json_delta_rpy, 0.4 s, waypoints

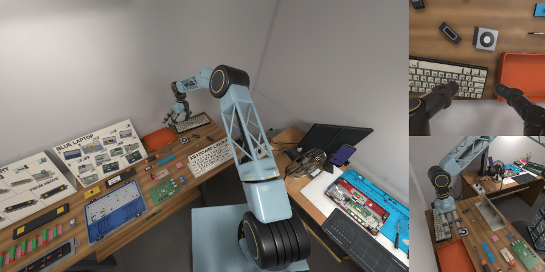R 854 301 144, -3 8 -100, -47 88 8, 61, tips 0 -43 176, 30 125 157, 0 41 178, -30 125 157. Camera 17 197 957, 63 -5 -77, -8 -100 0

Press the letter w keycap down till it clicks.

{"arm": {"position": {"x": -58.8, "y": -31.8, "z": 38.4}, "rotation": {"roll": 0.0, "pitch": 0.6, "yaw": 0.0}, "grip": 0.52, "thumb": {"thumb_x": 0.0, "thumb_y": -9.4, "thumb_z": 0.0}, "index": {"index_x": 0.0, "index_y": -0.1, "index_z": 0.1}, "middle": {"middle_x": 0.0, "middle_y": 8.7, "middle_z": 0.0}, "ring": {"ring_x": 0.0, "ring_y": -0.4, "ring_z": 0.5}}}
